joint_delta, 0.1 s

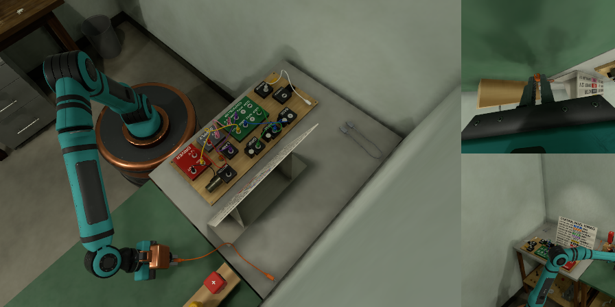R joints 22 20 95 50 68 -105, 847 -147 34, 34 62 -70, -88 48 0, 11. Camera 1059 23 1019, -39 18 -90, 55 84 -7

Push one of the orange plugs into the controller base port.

R518498507508505491489
